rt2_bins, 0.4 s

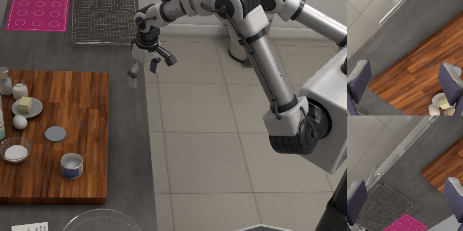R 647 25 444, 0 0 -100, 0 100 0, 96. L 576 263 287, 2 0 -100, -1 100 0, 86. Camera -208 1232 1317, 41 -60 -69, -77 -63 11

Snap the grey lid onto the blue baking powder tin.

0 129 129 128 128 128 128 0 170 175 99 128 112 135 27
